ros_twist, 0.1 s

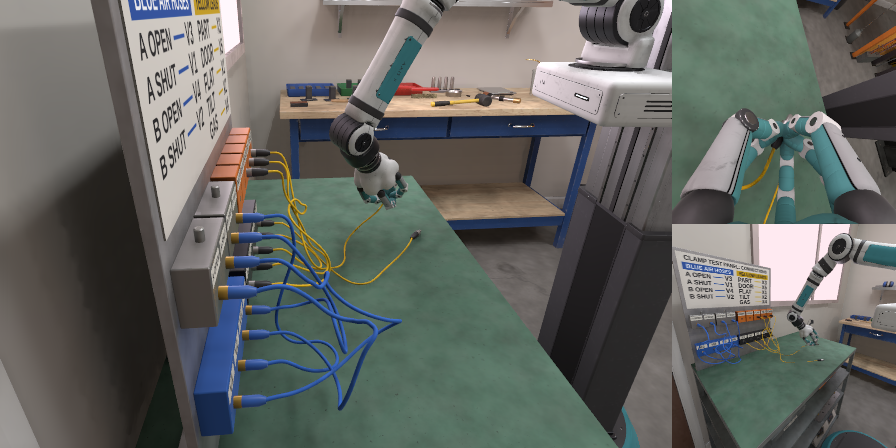R 512 17 108, -41 -53 -75, -62 76 -20, 6, tips 0 -11 140, 7 -3 139, 4 7 139, -5 13 141, -11 -10 141. Base. Camera 638 1001 520, 1 -90 -45, -100 -1 1

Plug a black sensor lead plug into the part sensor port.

twist: {linear: {x: -0.038, y: 0.159, z: 0.070}, angular: {x: -0.01, y: 0.02, z: 0.80}}
gripper: {position: 0.000}
thumb: {thumb_x: 0.000, thumb_y: 0.000, thumb_z: 0.000}
index: {index_x: 0.000, index_y: 0.000, index_z: 0.000}
middle: {middle_x: 0.000, middle_y: 0.000, middle_z: 0.000}
ring: {ring_x: 0.000, ring_y: 0.000, ring_z: 0.000}
little: {little_x: 0.000, little_y: 0.000, little_z: 0.000}
cmd_vel: {linear: {x: 0.000, y: 0.000}, angular: {z: 0.00}}
